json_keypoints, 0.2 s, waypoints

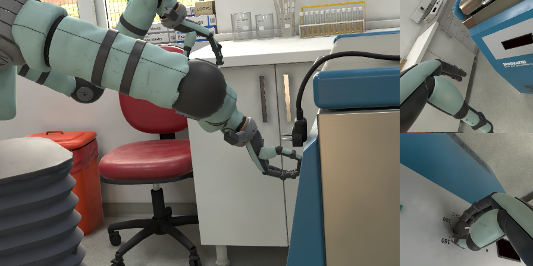R 596 -258 778, 69 -69 -20, 14 40 -91, 21, tips 12 21 104, 18 54 105, 3 55 105. L 560 32 973, 0 0 -100, -100 0 0, 81, tips 13 10 103, 18 -89 104, 3 -89 105. Camera -112 -1188 1147, 46 86 -24, 87 -49 -10
{"right": {"points": [513.3, -175.1, 801.9, 593.4, -266.7, 797.1, 599.4, -250.2, 759.6], "thumb": [12.3, 20.8, 104.1], "index": [17.7, 54.4, 105.5], "middle": [3.3, 55.2, 105.0]}, "left": {"points": [560.4, 31.7, 1093.4, 509.7, 31.8, 973.6, 610.3, 31.9, 973.3], "thumb": [12.7, 10.3, 103.3], "index": [17.8, -89.0, 104.3], "middle": [3.5, -89.5, 105.3]}}

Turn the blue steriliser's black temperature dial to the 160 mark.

{"right": {"points": [513.1, -174.7, 801.3, 591.4, -265.5, 787.3, 601.3, -250.1, 768.2], "thumb": [13.8, 34.9, 100.5], "index": [16.8, 44.8, 102.2], "middle": [3.5, 51.3, 103.4]}, "left": {"points": [560.0, 31.6, 1093.6, 509.4, 31.6, 973.7, 610.0, 31.8, 973.5]}}
